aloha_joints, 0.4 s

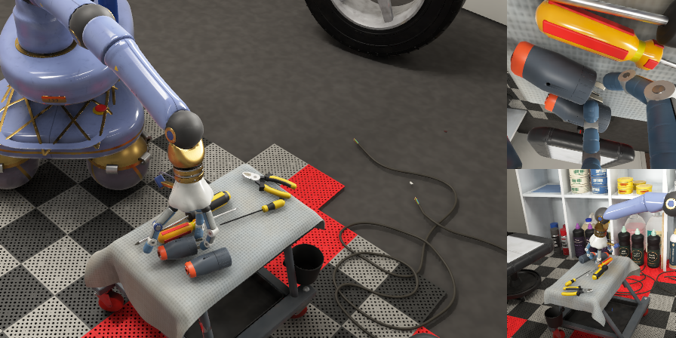R joints -30 77 18 33 -26 54 -64, 669 396 368, 29 10 -95, -29 96 2, 82, tips 0 -102 134, 20 11 145, -19 11 144. Torso joints 81. Camera 1536 382 1346, -74 10 -66, 7 99 8
[-0.515, 1.349, 0.313, 0.584, -0.451, 0.949, -1.110, 0.58, 0.000, -0.102, 0.134, 0.020, 0.011, 0.145, -0.019, 0.011, 0.144, 0.081]

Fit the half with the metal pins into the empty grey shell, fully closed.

[-0.515, 1.348, 0.313, 0.585, -0.451, 0.949, -1.110, 0.59, 0.000, -0.107, 0.132, 0.020, 0.011, 0.147, -0.019, 0.011, 0.146, 0.081]
